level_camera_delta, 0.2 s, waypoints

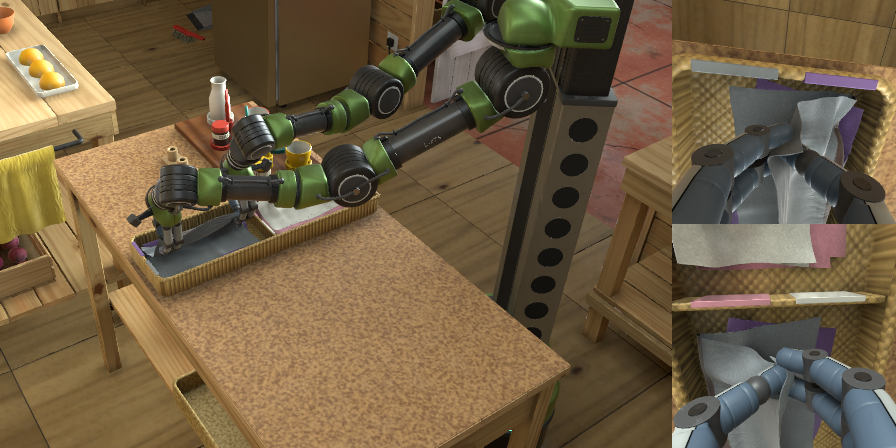R -182 1118 1454, 3 99 -13, 63 -12 -77, 0, tips 0 -3 142, 12 3 144, -12 4 145. L -332 1117 1343, -7 99 9, -59 -11 80, 0, tips 0 4 146, 12 -2 147, -12 -5 148. Base. Camera 1183, 2 61 79, 100 -3 0

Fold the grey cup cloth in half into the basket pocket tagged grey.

R506511492499500501500t500512493i500490494m500489494 L506511492500500500501t500478487i500517491m500521489 B500500500
